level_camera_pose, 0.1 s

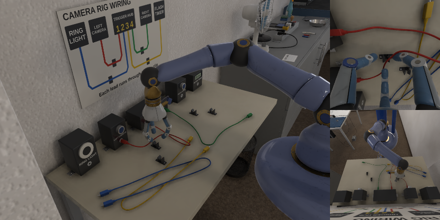R -65 622 792, 0 100 0, 35 0 -94, 42, tips 0 -29 147, 25 15 147, -25 14 146. Base. Camera 1456, -2 54 84, 100 5 0
R484656448500600500535500406042t500500500i500500500m500500500 B500500500

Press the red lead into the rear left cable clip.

R484658448500600500535500406042
